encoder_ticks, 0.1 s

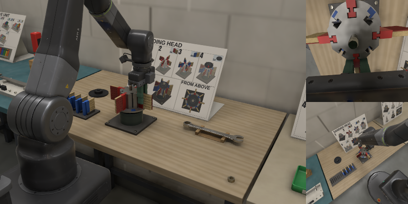R joints -5 36 97 0 48 98, 506 -28 113, 0 0 -100, 100 -5 0, 11. Torso joints 477. Base. Camera -416 -582 603, 79 44 -42, 49 -87 1
1993,2452,3151,2044,2590,3160,11,477,0,0,2048

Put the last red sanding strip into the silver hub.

1995,2454,3149,2048,2589,3155,26,477,0,0,2048
